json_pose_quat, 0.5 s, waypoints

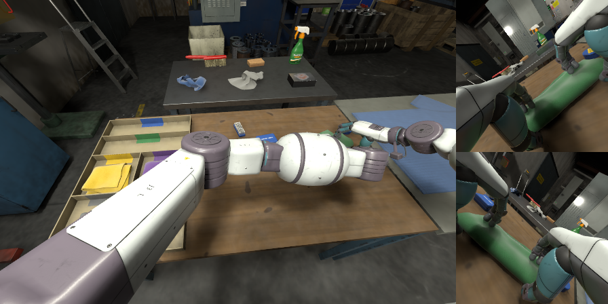R 671 -577 839, 28 8 -96, 85 44 28, 56, tips 21 20 153, 30 96 155, 6 96 155. L 618 -409 839, 27 8 -96, -95 -10 -28, 56, tips 21 -20 153, 30 -96 155, 6 -96 155. Base. Head -6 50. Camera 205 -7 1407, 63 -6 -77, -10 -100 0
{"right": {"position": [0.671, -0.577, 0.839], "rotation": [0.097, 0.520, 0.842, 0.108], "gripper": 0.056, "thumb": [0.021, 0.020, 0.153], "index": [0.030, 0.096, 0.155], "middle": [0.006, 0.096, 0.155]}, "left": {"position": [0.618, -0.409, 0.839], "rotation": [0.123, -0.739, 0.658, -0.075], "gripper": 0.056, "thumb": [0.021, -0.020, 0.153], "index": [0.030, -0.096, 0.155], "middle": [0.006, -0.096, 0.155]}, "base": [0.000, 0.000, 0.000], "head": [-0.099, 0.881]}

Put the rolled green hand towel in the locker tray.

{"right": {"position": [0.671, -0.576, 0.831], "rotation": [0.102, 0.519, 0.841, 0.113], "gripper": 0.060, "thumb": [0.021, 0.018, 0.153], "index": [0.030, 0.098, 0.155], "middle": [0.006, 0.098, 0.155]}, "left": {"position": [0.618, -0.409, 0.831], "rotation": [0.127, -0.739, 0.657, -0.081], "thumb": [0.021, -0.019, 0.153]}}
